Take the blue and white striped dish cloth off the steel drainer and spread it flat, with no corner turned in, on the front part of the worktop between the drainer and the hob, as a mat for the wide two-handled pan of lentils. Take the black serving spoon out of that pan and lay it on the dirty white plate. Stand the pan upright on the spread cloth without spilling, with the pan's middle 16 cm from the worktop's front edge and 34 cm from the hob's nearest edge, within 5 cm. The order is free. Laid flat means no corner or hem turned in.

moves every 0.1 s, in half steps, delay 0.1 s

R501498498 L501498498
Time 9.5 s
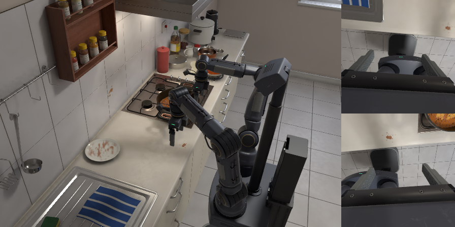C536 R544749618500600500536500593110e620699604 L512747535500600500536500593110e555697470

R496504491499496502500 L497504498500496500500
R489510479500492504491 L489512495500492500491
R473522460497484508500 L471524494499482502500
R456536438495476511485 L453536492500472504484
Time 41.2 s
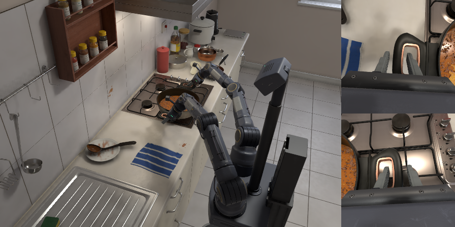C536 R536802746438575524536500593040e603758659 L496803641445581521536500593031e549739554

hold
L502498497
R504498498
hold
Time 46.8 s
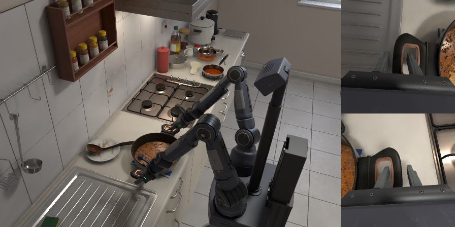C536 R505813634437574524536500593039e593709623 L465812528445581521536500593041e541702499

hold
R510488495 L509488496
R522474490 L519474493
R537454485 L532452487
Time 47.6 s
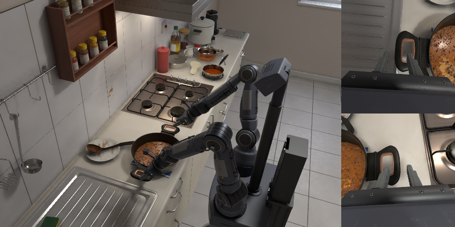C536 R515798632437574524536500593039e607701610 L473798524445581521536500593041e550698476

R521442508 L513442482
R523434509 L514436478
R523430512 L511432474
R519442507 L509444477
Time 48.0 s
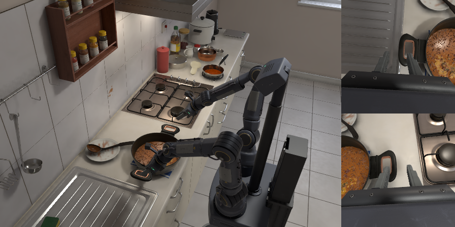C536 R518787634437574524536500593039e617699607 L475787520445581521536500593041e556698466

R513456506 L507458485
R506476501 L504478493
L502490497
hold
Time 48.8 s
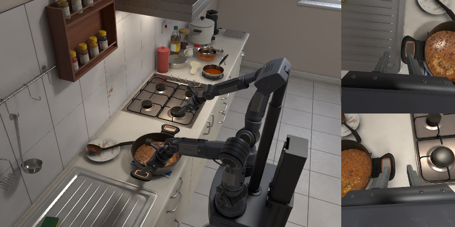C536 R520780635437574524536500593039e623699602 L475780517445581521536500593041e561698459

hold
hold
hold
hold
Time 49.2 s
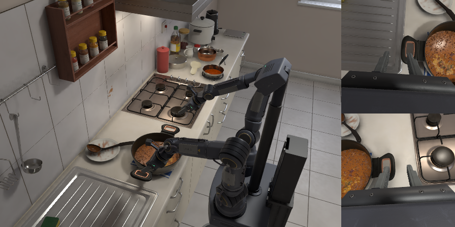C536 R520780635437574524536500593039e623699602 L475780517445581521536500593041e561698459

hold
hold
hold
hold
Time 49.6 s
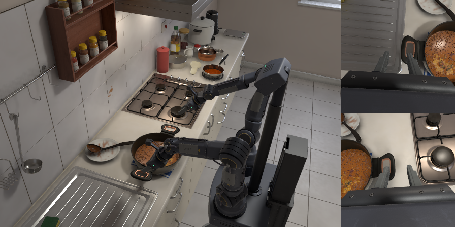C536 R520780635437574524536500593039e623699602 L475780517445581521536500593041e561698459

hold
hold
hold
hold
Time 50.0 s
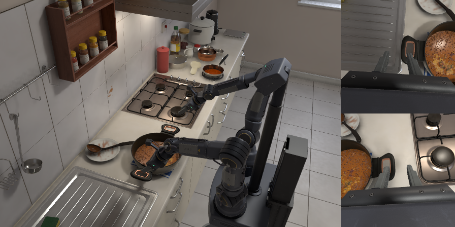C536 R520780635437574524536500593039e623699602 L475780517445581521536500593041e561698459

done
